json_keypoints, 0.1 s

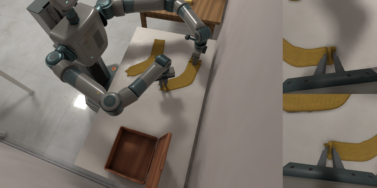R 612 23 14, 1 0 -100, 75 67 1, 19. L 718 284 15, 0 0 -100, -10 99 0, 26. Base. Camera 858 -447 1042, -30 31 -90, 85 51 -11
{"right": {"points": [610.9, 22.5, 134.3, 597.1, 9.7, 14.2, 626.1, 35.6, 14.4]}, "left": {"points": [718.4, 284.1, 134.6, 716.0, 307.2, 14.7, 720.6, 261.7, 14.6]}, "base": [0.0, 0.0, 0.000]}

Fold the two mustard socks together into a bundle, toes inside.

{"right": {"points": [614.7, 26.7, 132.4, 603.4, 16.2, 12.3, 627.2, 37.4, 12.4]}, "left": {"points": [719.1, 278.9, 132.3, 717.0, 296.9, 12.4, 720.7, 261.4, 12.3]}, "base": [-0.1, 0.1, 0.000]}
